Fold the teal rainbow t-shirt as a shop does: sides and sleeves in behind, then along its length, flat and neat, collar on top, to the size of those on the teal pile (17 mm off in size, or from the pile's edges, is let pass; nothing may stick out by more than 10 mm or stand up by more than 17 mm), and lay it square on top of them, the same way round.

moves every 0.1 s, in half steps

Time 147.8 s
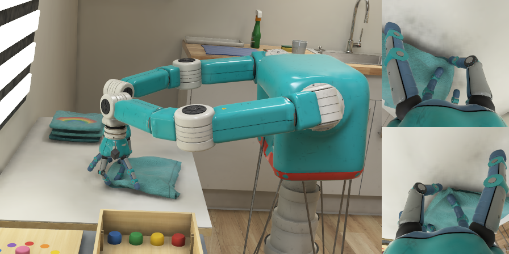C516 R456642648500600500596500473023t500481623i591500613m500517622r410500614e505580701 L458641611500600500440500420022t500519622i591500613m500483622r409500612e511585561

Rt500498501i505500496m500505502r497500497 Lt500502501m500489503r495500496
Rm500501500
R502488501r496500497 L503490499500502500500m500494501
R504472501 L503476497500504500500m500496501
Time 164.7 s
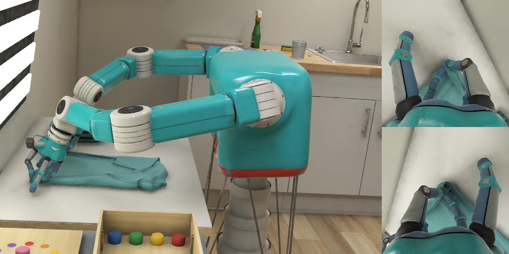C516 R408642662457590497590542490000t500492620i576500622m500505618r417500619e465578726 L406641604455589497412455484000t500508620i575500622m500495618r417500619e476585550

R492498500501494503500 L494498500
L500498500499500502500
hold
hold
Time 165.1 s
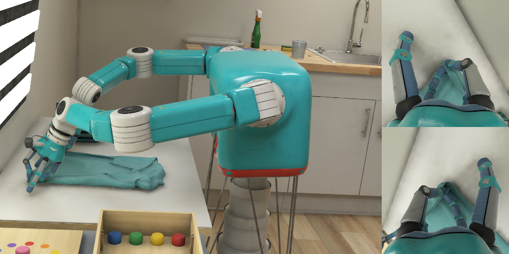C516 R407642662457590497590543493000t500492620i576500622m500505618r417500619e465578726 L405641604453588497413453485000t500509621i575500622m500495618r417500619e476586550

R497494501505494506500 L499492497499504504500
R493488502508486509500 L496488499496510505500
R491484501511480512500e499482502 L496484501495514509500
R489484503512478514500 L494482500495516511500
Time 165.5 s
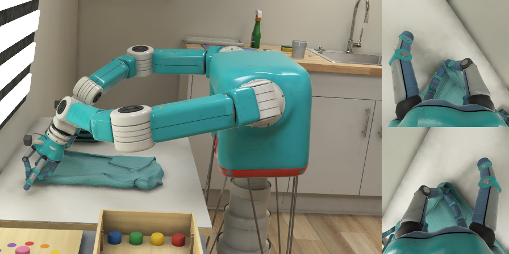C516 R405641662453588497588547500000t500492620i576500622m500505618r417500619e464576726 L404640604450587497414450490000t500509621i575500622m500495618r417500619e476585549

R489482501514478515500 L494482498493516510500
R489484501514476515500 L494482500493516510500
R489484501510480514500 L494484500495514511500
R491488503508484509500m500472475 L496486499496510507500
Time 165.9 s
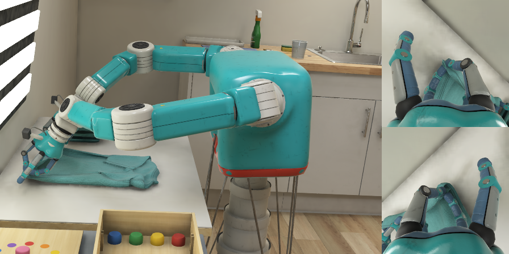C516 R402638662444583496581555521000t500492621i576500622m500505618r417500619e464573727 L402636604443582499418443503000t500509621i575500622m500495618r417500619e477583547

R496492501505490506500t500516488i505500498m500480484r496500497 L500492500499506504500
Rt500501498i512500494m500499498r491500493 L500494500499502502500
Rt500489502i517500489m500514504r492500494
Rt500488503i514500490m500517505r487500490
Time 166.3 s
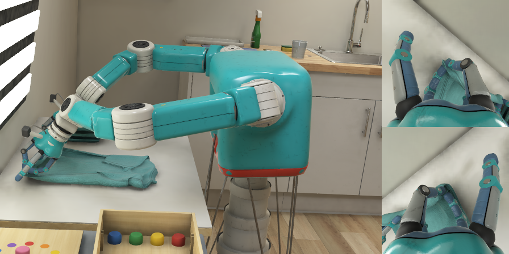C516 R401637663441581495577558527004t500490621i586500616m500507618r413500616e464573727 L402635604441581501419441506000t500509621i575500622m500495617r417500619e477583546

Rt500489503i510500493m500516505
Rt500496501m500507502
Ri502500498r497500497
R500498500r498500498
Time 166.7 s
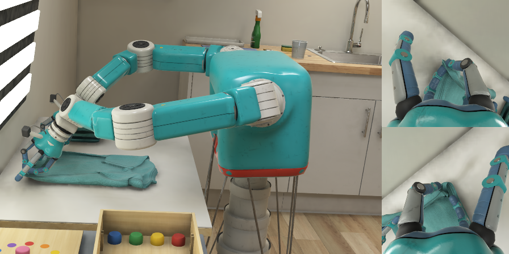C516 R401637663441581495577558527027t500480623i595500609m500520623r405500610e464573727 L402635604441581501419441506000t500509621i575500622m500495617r417500619e477583546

R489504501499502502500i502500498
R479510500497504503500r498500498
R475514500496504505500r497500497
R477510501t500498500m500501500
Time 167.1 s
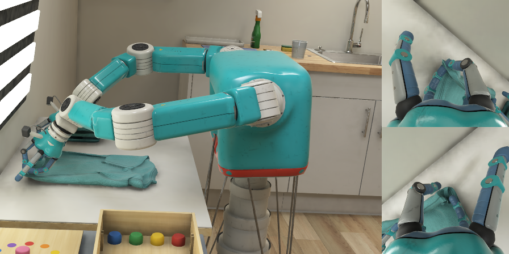C516 R398639663440580495577559524027t500480623i594500610m500520623r406500610e464575725 L402635604441581501419441506000t500509621i575500622m500495617r417500619e477583546

R491486501497504501500i503500497
R507462498497506497500t500496500m500503500
R515446498495506494500m500503500
R520442498495506494500t500497500m500504500
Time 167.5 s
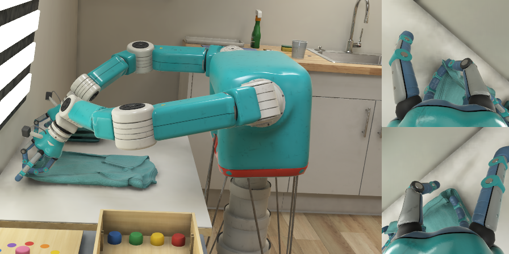C516 R397635663440580496578559520032t500477623i594500610m500522623r406500610e464572726 L402635604441581501419441506000t500509621i575500622m500495617r417500619e477583546

R524454497496506492500t500497500m500504500
R528466492495508490500t500496500m500504500
R532482491498508487500t500495500m500506500
R537490490499506483500m500504500
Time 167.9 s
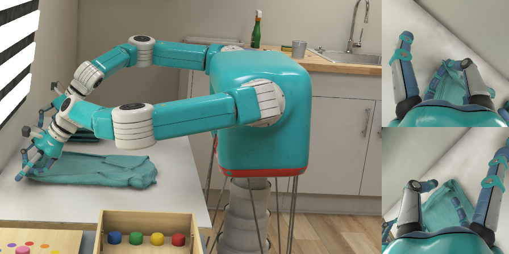C516 R403626661447585497584553514042t500472623i594500610m500527623r406500610e464568726 L402635604441581501419441506000t500509621i575500622m500495617r417500619e477583546

R542496486500506481500t500493500m500507500
R547498485500506481500t500496500m500504500
R553498483500506481500t500492500m500509500
R558498482500508479500t500497500m500504500
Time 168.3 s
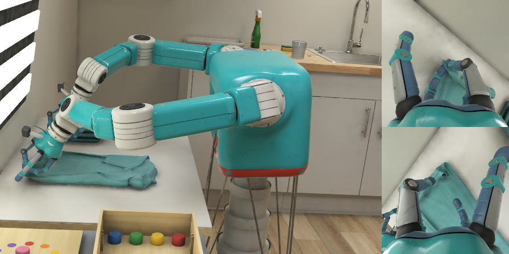C516 R413626658459591498591541509056t500465623i594500610m500534623r406500610e464567725 L402635604441581501419441506000t500509621i575500622m500495617r417500619e477583546

R561498479500508479500t500491500m500510500e500492487
R565498479500506479500t500497500m500504500
R570498478500506481500t500491500m500510500
R570500476498508480500t500497500m500504500
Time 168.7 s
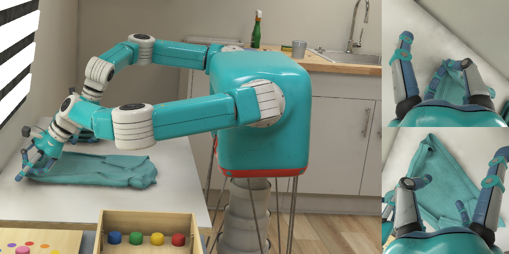C516 R427626654474596500596526504070t500458623i594500610m500542623r405500610e464566722 L402635604441581501419441506000t500509621i575500622m500495617r417500619e477583546

R570502476500508481500t500491500m500510500
R572502477500506481500t500496500m500504500
R570500476499504483500t500491500m500509500
R570502478499504483500t500496500m500504500
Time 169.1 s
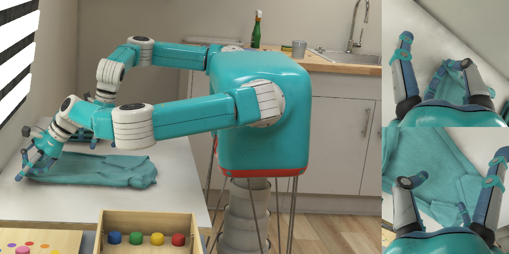C516 R443627648487599500599513500086t500450624i594500610m500550623r405500610e464568719 L402635604441581501419441506000t500509621i575500622m500495617r417500619e477583546

R565502479500506485500t500493500m500508500
R561502479500506487500t500497500m500503500e500502481
R554502481499504489500t500494500m500506500
R547502485499502491500
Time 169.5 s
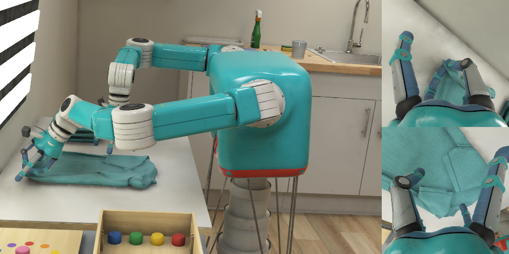C516 R457628644497600500600503496099t500444624i595500610m500556623r405500610e464569716 L402635604441581501419441506000t500509621i575500622m500495617r417500619e477583546

R528500490500500494500
hold
hold
hold
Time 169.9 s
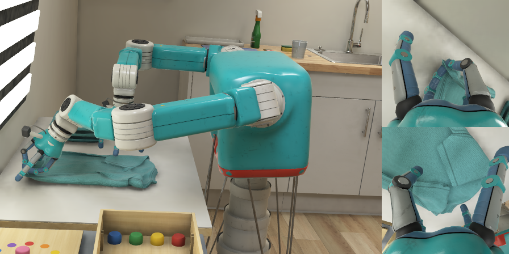C516 R460629642500600500600500496105t500441624i595500610m500559623r405500610e464570714 L402635604441581501419441506000t500509621i575500622m500495617r417500619e477583546

R502506501
R502516501
R500524500
R500528500
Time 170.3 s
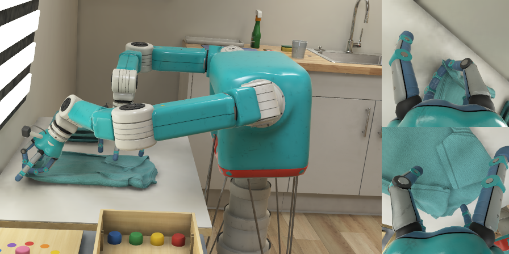C516 R460633642500600500600500495105t500441624i595500610m500559623r405500610e464572714 L402635604441581501419441506000t500509621i575500622m500495617r417500619e477583546

R503532499
R503534499
R501532498
R501530498
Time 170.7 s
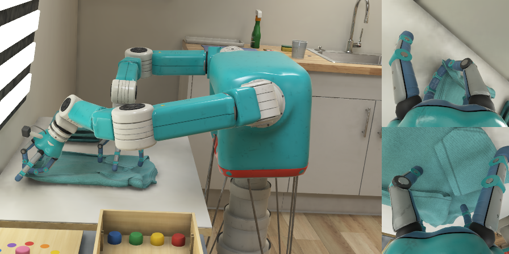C516 R460641642500600500600500496105t500441624i595500610m500559623r405500610e464576714 L402635604441581501419441506000t500509621i575500622m500495617r417500619e477583546

R502524501
R502518501
R508510500 L502500501498506499500
R516502501 L503502499499512497500
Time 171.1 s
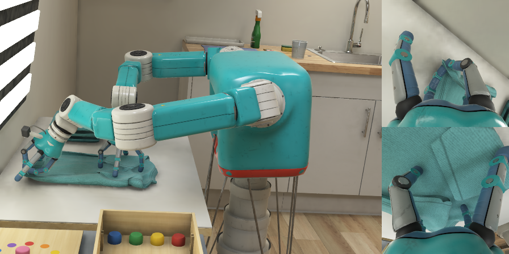C516 R461644642500600500600500495105t500440624i595500610m500559623r405500610e464579713 L402636604442581502419442509000t500509621i575500622m500495617r417500619e477583546

R521500500 L503504497499516496500
R525500501 L505506497497518495500
R529500503 L506506500495520494500
R530500503m500501500 L508506500496522492500
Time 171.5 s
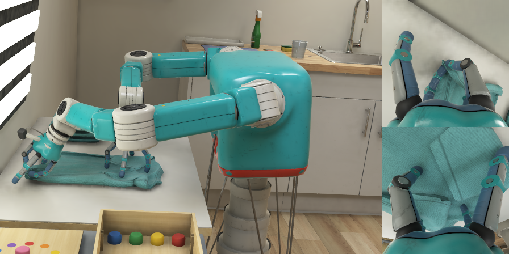C516 R465644642500600500600500495105t500440624i595500610m500559623r405500610e464579714 L403637604445583507419445520000t500509621i575500622m500495617r417500619e478583545

R532500504502498501500t500500499 L511504499498522493500
R535500503 L513504498498520493500
R535500503499498502500 L515504498499518491500
R537500503e501496498 L516504501499520491500
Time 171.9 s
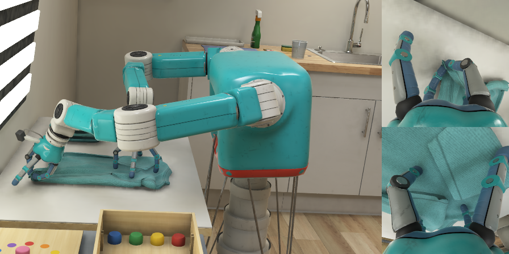C516 R472644642500600500600500497105t500440623i595500610m500559623r405500610e464580713 L405639604452586514420450534000t500509621i575500622m500495617r417500619e479582543

R537502503500498500500 L519502500497520491500
R535502503t500500501 L520502498497518491500
R535502503m500502500 L521502500498518493500
R533500502 L521500500498518493500
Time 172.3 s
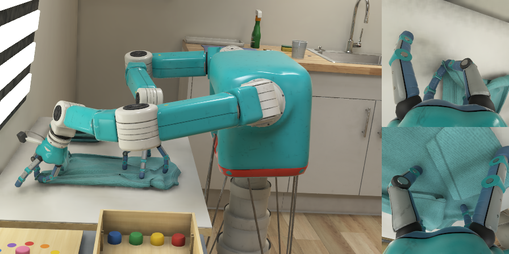C516 R480644643501600499600499497106t500440623i595500610m500559623r405500610e464579713 L410641604460590519424456547000t500509621i575500622m500495618r417500619e479581541

R530500503501498503500 L521498500498516493500
R527502502t500501500 L521498500498514493500
R525502501 L521498500497512495500
R520502502 L516498501499510496500
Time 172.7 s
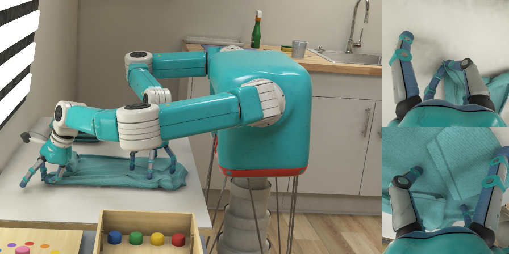C516 R485644643500600500600500498105t500441623i595500610m500559623r405500610e464580712 L414641604466592521427460556000t500508621i575500622m500495618r417500619e480581539

hold
R506502502m500502500
hold
L503496499
hold
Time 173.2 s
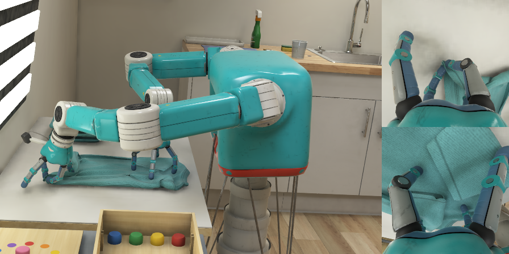C516 R486644643500600500600500498105t500441623i595500610m500559623r405500610e465580711 L415641604468592522427461557000t500508621i575500622m500495618r417500619e480581539

hold
hold
Rm500502499
Lt500481486i503500499m500522482r496500497
Lt500494495i510500495m500507495
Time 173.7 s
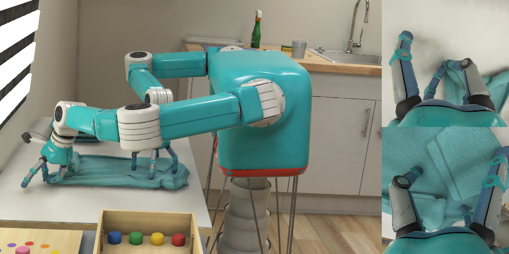C516 R486644643500600500600500498106t500441623i595500610m500560622r405500609e465580711 L415641604468592522427461557000t500509621i577500621m500495618r416500618e480581539

Rm500502500 Lt500508501i515500491m500489504r491500493
Rt500500499 Lt500511502i514500491m500485505
Lt500511503i510500493m500483506r492500494
Lt500506502i507500495m500490503
